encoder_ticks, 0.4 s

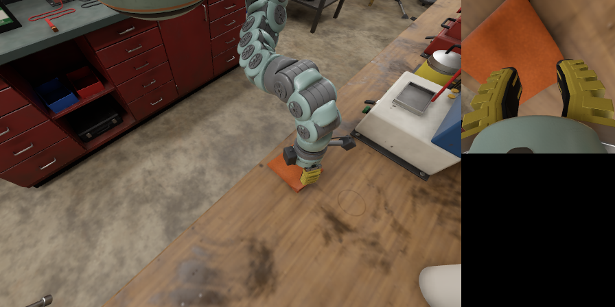R joints 43 11 29 18 57 -35 -71, 394 -384 51, 15 -3 -99, 22 -97 6, 40. Torso joints 737. Camera 202 -629 522, -1 52 -85, 100 2 0
2535,2172,2377,2250,2695,1647,1241,40,737

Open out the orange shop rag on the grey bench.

2481,2207,2363,2213,2550,1641,971,38,737
